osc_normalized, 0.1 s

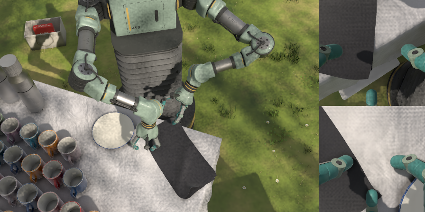R 535 -81 19, 7 -19 -98, -63 -77 10, 61, tips 0 -38 147, 33 19 147, -34 20 147. L 409 60 21, 31 -57 -76, -58 -75 32, 90, tips 0 53 147, 46 -27 147, -46 -27 147. Camera 1193 -54 1278, -56 4 -83, 15 99 -5

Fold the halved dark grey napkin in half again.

[0.000, 0.000, 0.000, 0.000, 0.000, 0.000, 0.11, 0.000, 0.000, 0.000, 0.000, 0.000, 0.000, 0.000, 0.000, 0.000, -0.004, 0.001, 0.000, 0.000, 0.000, 0.000, -0.27, 0.000, 0.000, 0.000, 0.000, 0.000, 0.000, 0.000, 0.000, 0.000]
